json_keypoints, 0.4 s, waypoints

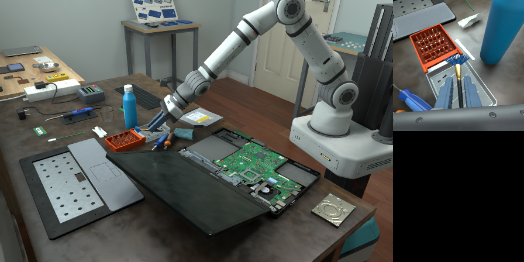R 755 -155 29, 72 -12 -68, -16 -99 0, 18. Base. Camera 1002 771 546, -36 -79 -49, -91 40 2
{"arm": {"points": [667.9, -140.6, 110.4, 757.8, -136.5, 28.8, 751.6, -173.7, 28.9]}, "base": [0.0, 0.0, 0.000]}

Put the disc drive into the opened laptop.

{"arm": {"points": [663.9, -139.3, 121.5, 753.7, -136.0, 39.9, 747.2, -173.1, 39.9]}}
